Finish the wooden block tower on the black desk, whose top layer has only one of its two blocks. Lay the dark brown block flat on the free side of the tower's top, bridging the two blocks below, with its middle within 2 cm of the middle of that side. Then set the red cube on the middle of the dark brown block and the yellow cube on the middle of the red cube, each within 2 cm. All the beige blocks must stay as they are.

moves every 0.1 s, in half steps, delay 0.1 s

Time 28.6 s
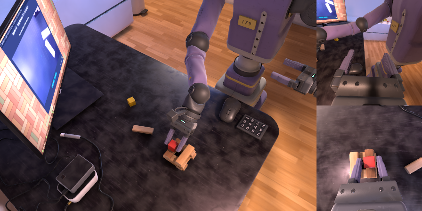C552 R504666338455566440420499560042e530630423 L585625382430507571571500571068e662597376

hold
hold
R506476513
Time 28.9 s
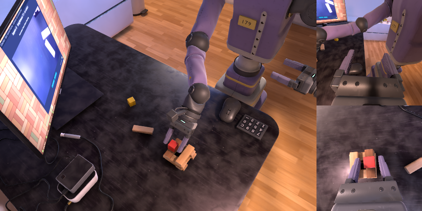C552 R504666338455566440420499560043e530630423 L585625382430507571571500571068e662597376

R508458527500500500512
R490462556500506500500
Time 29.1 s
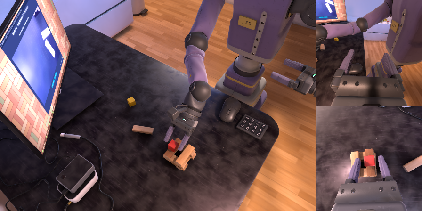C552 R505663340455566440420499560043e529631424 L585625382430507571571500571068e662597376

R467474582501512498500e467532556
R450486592501516498500
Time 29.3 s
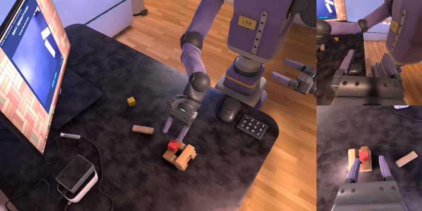C552 R503659347453566442422499562052e525634429 L585625382430507571571500571068e662597376

R442498595500520500500
R440506594500522500500
